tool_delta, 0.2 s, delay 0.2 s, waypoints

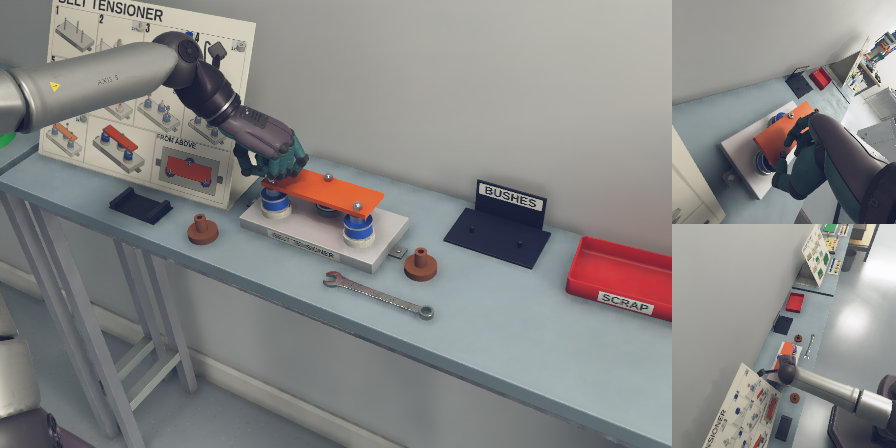R -134 677 926, -1 100 0, 99 1 -13, 11, tips 17 29 107, 17 65 108, 7 44 66, -10 41 59, -22 41 53. Base. Camera 1641, -4 64 77, 100 6 0

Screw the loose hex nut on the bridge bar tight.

R500501502500499390498t501501499i500500499m499499508r500499506l500500503 B500500500
